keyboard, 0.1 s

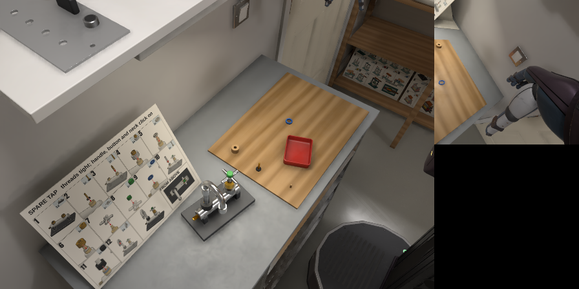R 374 592 975, 0 100 0, -96 0 29, 81, tips 13 -10 103, 18 89 104, 3 89 105, -11 90 102, -24 88 86. Base. Camera 965, -1 79 61, 100 1 0

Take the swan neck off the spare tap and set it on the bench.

> a9 f10 s20 q4
